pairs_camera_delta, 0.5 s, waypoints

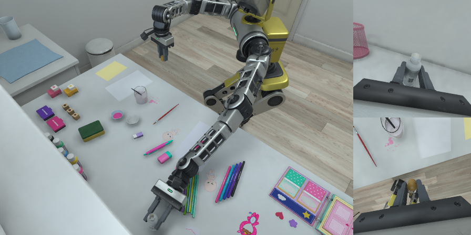R -64 -291 1142, 1 65 76, -67 -56 49, 24. L -76 329 751, -55 76 -35, -82 -42 38, 32. Camera 837, -1 -65 -76

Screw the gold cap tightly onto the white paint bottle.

R: position x=+0 y=+0 z=+0 grip=-6 | L: position x=-3 y=-62 z=+4 rotation rx=+0.2 ry=+3.6 rz=+4.0 grip=-8
